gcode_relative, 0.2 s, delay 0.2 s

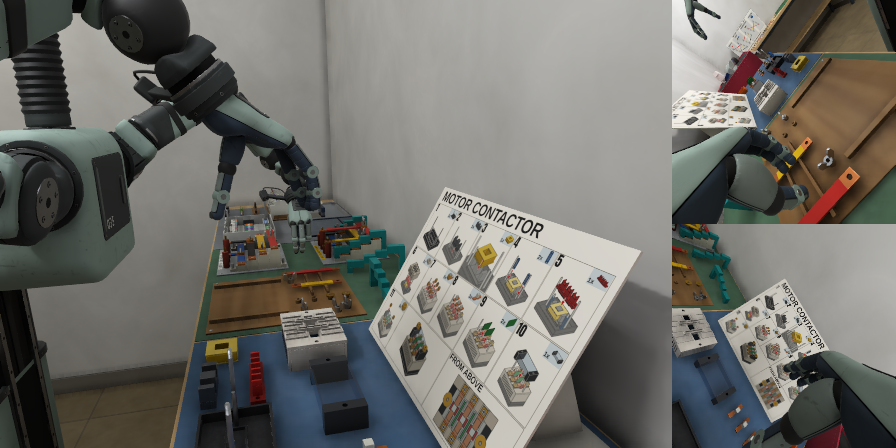R 369 -294 304, -1 0 -100, 95 30 -1, 81, tips 13 -10 103, 18 89 104, 3 90 105, -11 90 102. L 447 299 82, 1 -4 -100, -3 100 -4, 23, tips 12 -21 105, 20 -57 105, 5 -57 105, -9 -33 55. Base. Camera 367 -780 394, 16 96 -23, 98 -17 -4

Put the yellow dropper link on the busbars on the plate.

T1 G91 G1 X0.0 Y-0.5 Z-0.1
T2 G91 G1 X11.2 Y-24.7 Z-15.9 A-0.2 B0.1 C0.0 S23.2
